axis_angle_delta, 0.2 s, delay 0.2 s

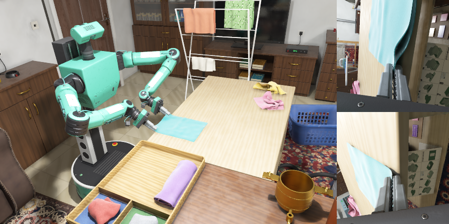R 558 -97 797, 77 16 -62, -60 -12 -79, 3. L 554 83 796, 91 -16 -37, -37 6 -93, 3. Base. Camera 1294 -1180 1668, -43 75 -51, 88 47 -7

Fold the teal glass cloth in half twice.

right position: 0.7 0.2 2.5; rotation: -0.27 0.93 -0.25 2.0; gripper: 0.0
left position: 1.0 0.1 2.7; rotation: 0.17 0.99 0.01 6.3; gripper: 0.6
base: 0.0 0.0 0.0
